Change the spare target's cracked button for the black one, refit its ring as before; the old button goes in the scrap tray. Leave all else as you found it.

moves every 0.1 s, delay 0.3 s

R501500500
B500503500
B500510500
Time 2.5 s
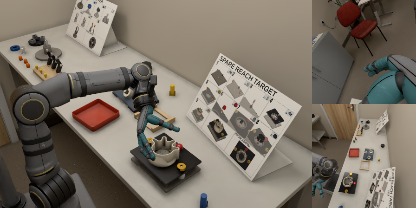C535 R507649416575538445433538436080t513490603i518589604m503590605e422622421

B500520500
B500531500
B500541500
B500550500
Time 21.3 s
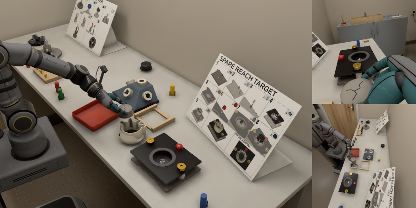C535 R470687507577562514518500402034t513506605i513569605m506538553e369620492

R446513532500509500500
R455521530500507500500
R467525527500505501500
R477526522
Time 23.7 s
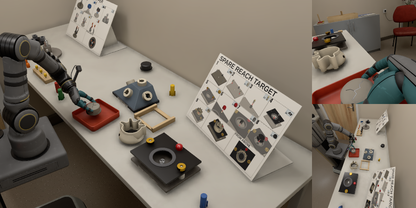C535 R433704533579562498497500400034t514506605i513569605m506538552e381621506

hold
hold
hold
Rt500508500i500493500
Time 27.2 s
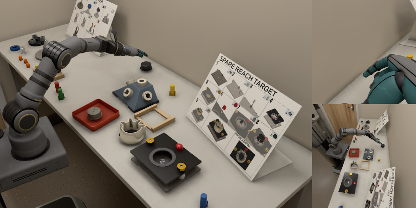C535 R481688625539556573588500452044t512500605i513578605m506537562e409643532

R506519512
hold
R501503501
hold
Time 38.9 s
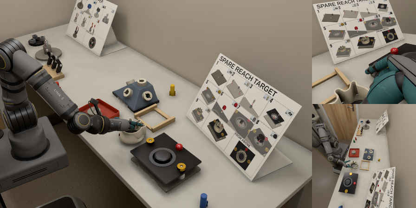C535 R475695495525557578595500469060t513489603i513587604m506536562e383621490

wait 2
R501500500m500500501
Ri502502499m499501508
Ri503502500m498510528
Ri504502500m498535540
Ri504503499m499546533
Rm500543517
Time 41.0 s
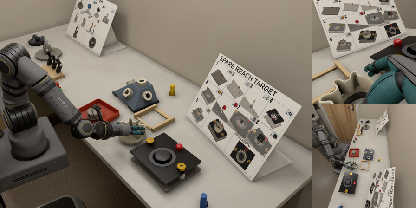C535 R476703497524557579595500470080t513489603i518589604m503589605e389622484

Rt499517502i499493502m500498501
Rt499535499i499485503m500494501
Rt500550493i499474502m500489500
Rt499545492i499470501m500486499
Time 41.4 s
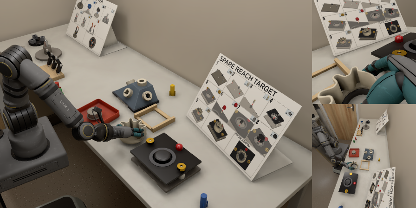C535 R476706498525557579595500470073t515496604i518582606m504581605e390623482

Rt499545492m500486499
R500496501i499470501
R500485501t500546491i499471501
R500468501
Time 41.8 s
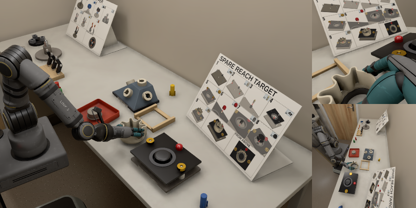C535 R476706498525557579595500470070t515499605i518584606m504581606e390623482

R501451501
R502440498500501500500
R505436494500502500500
R512444484500504500500t507547492i498472501
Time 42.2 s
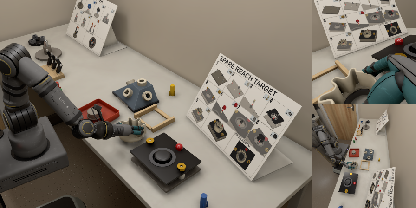C535 R476702498525557579595500470070t511499604i519582606m504581606e388622485

R523459469500507500500
R532476456500509500500
R538489448500510500500
R539496445500511500500
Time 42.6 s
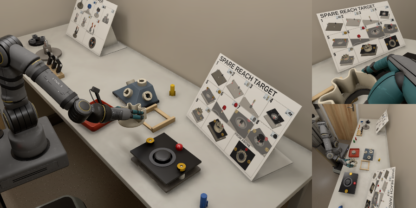C535 R477682496526557578595500468070t510499604i519582606m504581606e379620497

R539500444500511500500
R538503446500511500500e525512459
R536507450500510499500
R530513459500508499500
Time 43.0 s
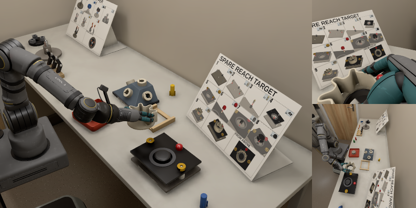C535 R489676481534557575591500459070t512498604i518582606m503580606e384621488

R522522469500506499500
R515527480t506547492i498473501
R510529487
R506523492500501500500
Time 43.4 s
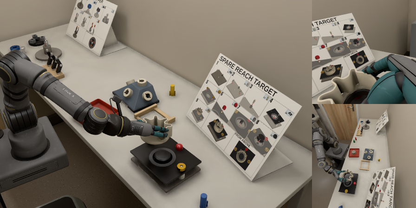C535 R500678464542557571586500449070t512498604i518582606m503580606e392625475

hold
R502505499
hold
hold
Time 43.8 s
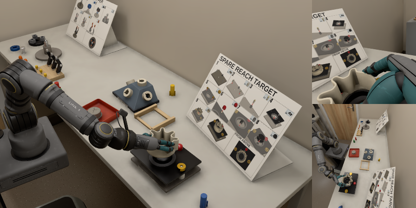C535 R505687458544557570585500447070t514498605i517582606m503580606e397629469

hold
hold
R500500500
hold
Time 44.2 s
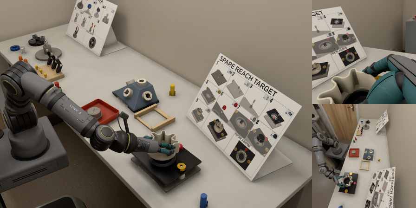C535 R505688458544557569584500446070t514498605i517582606m503580606e398630468

R500501500501501499500t502547492i499473501m501489499
R500502499501502498500
R500503499501502498500
R500504499501502498500
R500505500502502498500
R500507500
R500510500
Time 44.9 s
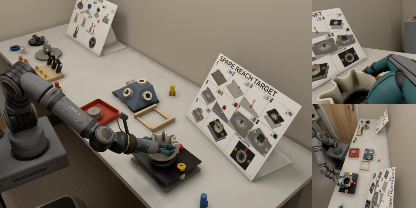C535 R505689457546556569584499445070t513498604i517582606m503580606e397630467

R500512500
R501511500
R501508500
hold
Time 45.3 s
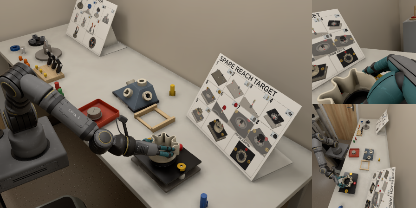C535 R505690457548554569583499444070t513498604i517582606m503580606e398630466

R500502500
R500502500
hold
hold
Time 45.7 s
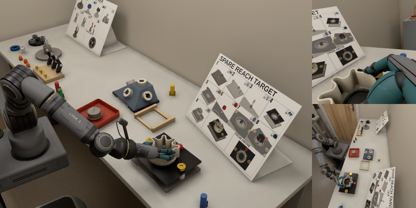C535 R505693457548553569583499444070t513498604i517582606m503580606e398631465

R500502501
R500502502
R499503503
hold
R500502502
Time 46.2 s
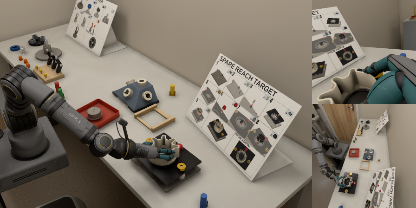C535 R505694457548553569583498444070t513498604i518582606m504580606e398631465

hold
hold
hold
R500503501
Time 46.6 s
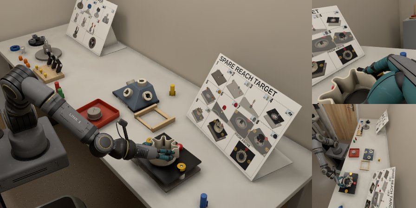C535 R505694458548553569582499443070t512499604i517582606m503580606e398631465

R500507501501500501500
R500510500501501501500
R500512501502501501500
R500515501
R501517502502501502500i498472501m500488499e502507491
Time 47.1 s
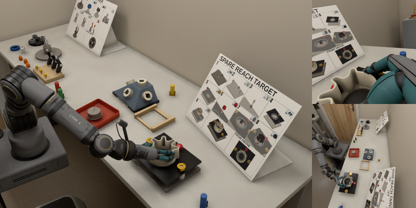C535 R505695457548553569582499443070t513499605i517582606m503580606e398632465

hold
R501513503
R501504503
R501495503
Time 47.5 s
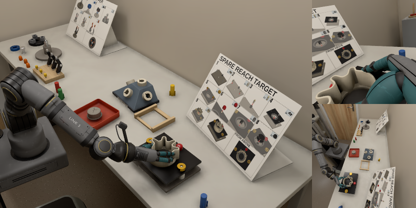C535 R505696457549552570582499443070t518499605i521583606m505580606e399633463

R501493503
R501494503
hold
hold
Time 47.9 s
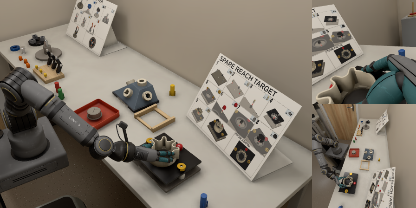C535 R505696457549552570582500442070t515499605i520582606m504580606e398633463

R500497501t506546492i500472501
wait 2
R500498501t505536497i499479502m501491500
R500499501t501512501i500493502m500497500
R500500501t500499500i500501500m500501500
Rt500499500i500502500m500501500
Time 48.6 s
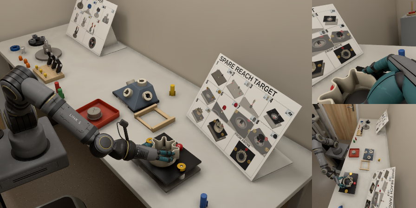C535 R505695457549552570581502442070t512499604i518582606m502580606e398632465

Rt500499500m501502500
R499498500t501499500m501502500
R498490498t501494499i501501500m501507500
R496479496t501493499i501503499m501507500
R495469493i501505498
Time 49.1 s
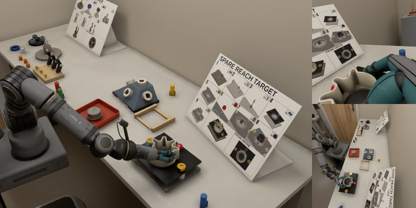C535 R505695457549552570581502442074t512496604i517584606m502582606e398632464

R494462491t500498500
R493456489i500504499
R492452489
R493457490
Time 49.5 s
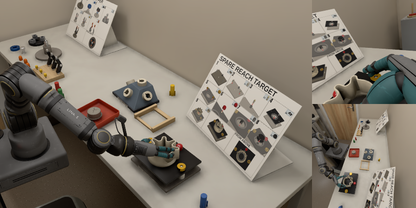C535 R504688456549552570582501442080t513489603i518586605m503589606e397630467

R495466492
R497480495
hold
hold
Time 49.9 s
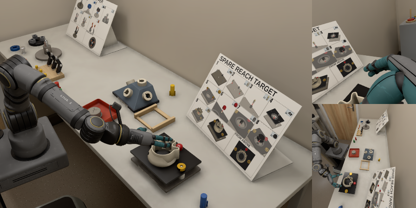C535 R501673452549552570582501442080t512490603i518589604m503590606e393626472

hold
hold
R501500501
hold
R502500502
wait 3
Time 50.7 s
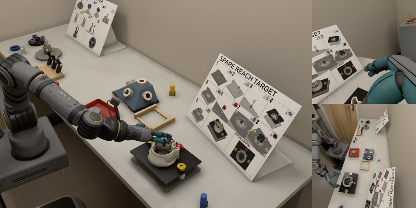C535 R501670451549552570582502442080t512490603i518589604m503590606e392626473

hold
hold
hold
hold
